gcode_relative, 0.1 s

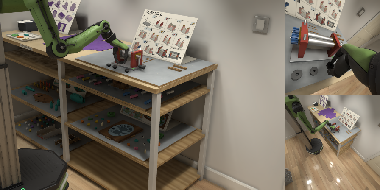R 506 -311 66, 0 -1 -100, 87 -49 1, 12, tips 15 27 124, 16 64 126, 6 45 63, -11 43 56. Base. Camera -656 -1830 652, 61 70 -38, 76 -65 3

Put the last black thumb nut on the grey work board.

G91 G1 X-0.3 Y-0.7 Z-10.3 A0.2 B0.2 C0.8 S0.0
